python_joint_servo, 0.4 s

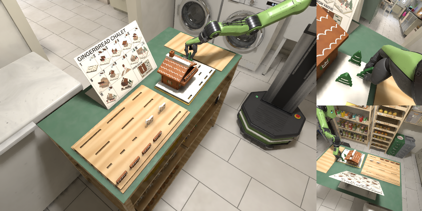R joints 44 40 55 -84 69, 572 -601 58, 15 5 -99, 0 -100 -5, 4, tips 15 34 124, 24 52 126, 6 54 125, -10 43 56. Torso joints 678. Base. Camera 1468 -108 836, -48 -40 -78, -63 77 -1
arm.servo_j([0.771, 0.695, 0.966, -1.468, 1.198])
arm.gripper.move(0.004)
arm.move_thumb(0.015, 0.034, 0.124)
arm.move_index(0.024, 0.052, 0.126)
arm.move_middle(0.006, 0.054, 0.125)
arm.move_ring(-0.010, 0.043, 0.056)
torso.move(0.678)
base.move(0.000, 0.000, 0.000)

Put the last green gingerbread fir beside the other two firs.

arm.servo_j([0.770, 0.695, 0.966, -1.467, 1.199])
arm.gripper.move(0.006)
arm.move_thumb(0.015, 0.032, 0.125)
arm.move_index(0.025, 0.054, 0.126)
arm.move_middle(0.006, 0.056, 0.125)
